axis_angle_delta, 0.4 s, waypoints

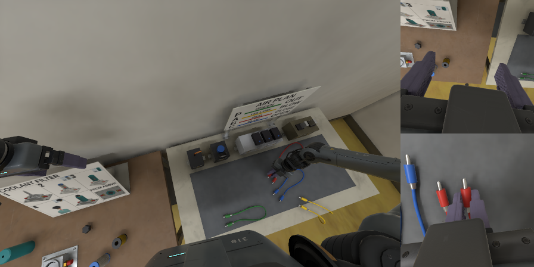R 200 -435 33, -18 26 -95, 81 59 0, 14. L 331 348 490, 0 0 -100, 0 -100 0, 94. Base. Head -11 69. Camera 215 -10 857, 36 -7 -93, -19 -98 0

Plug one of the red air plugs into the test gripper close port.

right position: 1.7 -5.7 4.3; rotation: -0.03 0.00 -1.00 21.4; gripper: 0.0
left position: 0.0 0.0 0.0
base: 0.0 0.0 0.0
